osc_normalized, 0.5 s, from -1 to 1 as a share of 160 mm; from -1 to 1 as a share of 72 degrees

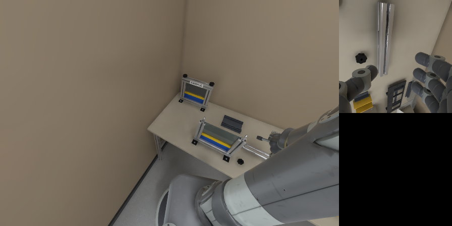R 400 -371 201, 37 -42 -83, 82 -28 50, 63, tips 0 -44 176, 30 42 178, 0 42 178, -30 42 178. Base. Camera 16 171 821, 64 12 -76, 19 -98 0

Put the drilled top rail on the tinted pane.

[0.059, -0.207, -0.417, -0.006, -0.005, 0.001, 0.16, 0.000, 0.000, 0.000, 0.000, 0.000, 0.000, 0.000, 0.000, 0.000, 0.000, 0.000, 0.000, 0.000, 0.000, 0.000]
